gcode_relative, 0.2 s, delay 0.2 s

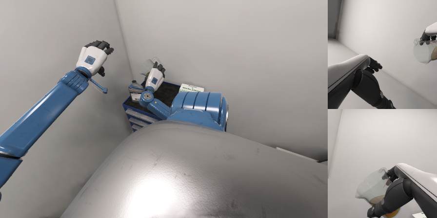R 478 -739 262, 52 -79 -32, -40 -56 73, 113, tips 29 1 179, 29 140 179, -4 129 184, -30 121 175, -49 105 159. L 674 -538 392, 49 -71 -50, 16 64 -75, 136, tips 21 15 175, 30 -149 177, 6 -149 178, -18 -150 173, -40 -147 146. Camera 88 -77 713, 26 -60 -76, -92 -40 0

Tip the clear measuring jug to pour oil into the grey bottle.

T1 G91 G1 X6.1 Y6.3 Z1.3 A-1.7 B2.2 C0.5 S97.4
